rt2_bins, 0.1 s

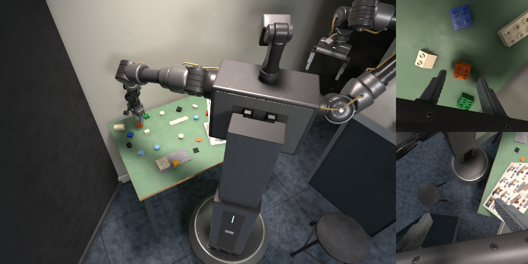R 266 -216 1377, -21 6 -98, 30 95 0, 110. L 284 702 799, 0 0 -100, 44 90 0, 54. Base. Camera -725 38 2022, 63 17 -76, 27 -96 1

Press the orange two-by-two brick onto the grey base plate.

0 128 128 128 128 128 128 0 128 128 128 128 128 128 129 128 128 128
